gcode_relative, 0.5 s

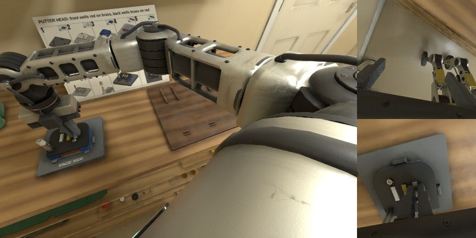R 500 8 55, 0 0 -100, -39 -92 -1, 7. L 310 342 224, 0 0 -100, -7 -100 0, 110. Base. Head -44 51. Camera 95 -52 429, 46 -43 -78, -69 -72 0

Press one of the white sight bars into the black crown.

T1 G91 G1 X0.0 Y0.0 Z-1.4 A0.0 B0.0 C0.0 S21.7
